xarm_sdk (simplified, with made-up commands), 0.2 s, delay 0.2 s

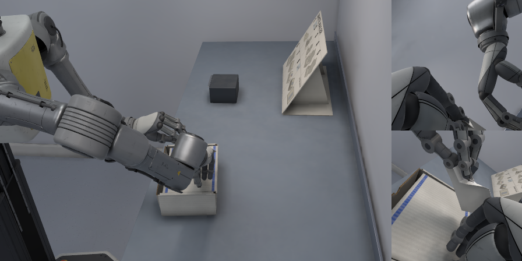R 579 -144 119, 2 7 -100, 23 97 7, 12, tips 16 36 135, 25 64 135, 7 65 135, -11 65 131. L 533 -54 202, 85 -1 -53, -50 32 -81, 0, tips 18 -47 133, 24 -56 136, 6 -47 133, -11 -51 131. Base. Camera 631 -1181 988, -4 83 -56, 100 -1 -8
right.set_servo_cartesian([579.4, -143.9, 118.7, 176.1, 0.1, 166.7])
right.set_gripper_position(101)
right.move_thumb(16.1, 36.1, 134.6)
right.move_index(24.5, 64.3, 135.4)
right.move_middle(6.7, 64.9, 134.9)
right.move_ring(-11.3, 65.0, 131.5)
left.set_servo_cartesian([533.5, -54.1, 201.6, -123.2, 15.3, -100.3])
left.set_gripper_position(0)
left.move_thumb(18.1, -47.5, 132.8)
left.move_index(24.4, -55.6, 136.2)
left.move_middle(5.8, -47.0, 133.4)
left.move_ring(-11.2, -51.0, 131.5)
base.move(0.0, 0.0, 0.0)

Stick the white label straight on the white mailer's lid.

right.set_servo_cartesian([599.1, -175.1, 141.3, 176.0, 0.1, 166.7])
right.set_gripper_position(102)
right.move_thumb(16.2, 36.2, 134.4)
right.move_index(24.5, 64.5, 135.4)
right.move_middle(6.6, 65.0, 134.9)
left.set_servo_cartesian([528.1, -58.6, 194.0, -123.5, 30.4, -110.6])
left.move_thumb(16.2, -66.6, 124.3)
left.move_index(20.6, -35.8, 127.6)
left.move_middle(6.0, -48.2, 134.6)
left.move_ring(-11.2, -51.1, 131.5)
base.move(-0.1, -0.2, 0.0)
